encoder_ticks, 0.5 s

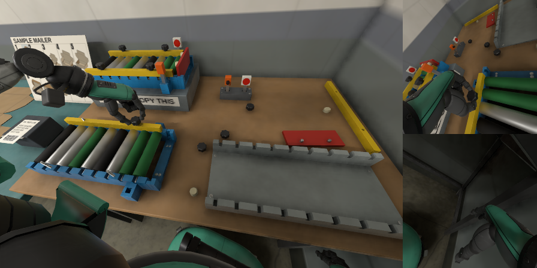R joints -50 12 11 125 19 -30 -3, 224 -289 603, 0 0 -100, 100 0 0, 96, tips 15 -12 123, 21 106 124, 4 106 125, -13 107 122, -28 104 102. L joints 101 118 -87 132 108 -60 -26, 347 371 945, 0 0 -100, -81 59 0, 13, tips 13 -29 124, 17 -68 125, 6 -45 69, -10 -41 62, -21 -41 56. Torso joints 206. Base. Head 24 42. Camera 148 34 1248, 56 30 -77, 40 -91 -7
1485,2183,2169,3474,2261,1703,2010,96,15,-12,123,21,106,124,4,106,125,-13,107,122,-28,104,102,3200,3393,1057,3546,3274,1369,1748,13,13,-29,124,17,-68,125,6,-45,69,-10,-41,62,-21,-41,56,206,0,0,2048,2321,2525

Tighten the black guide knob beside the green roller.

1485,2183,2169,3474,2261,1702,2010,96,15,-12,123,21,106,124,4,106,125,-13,107,122,-28,104,102,3200,3393,1056,3545,3275,1369,1747,19,11,-25,124,19,-72,125,6,-45,68,-10,-41,62,-21,-41,56,206,0,0,2048,2320,2524
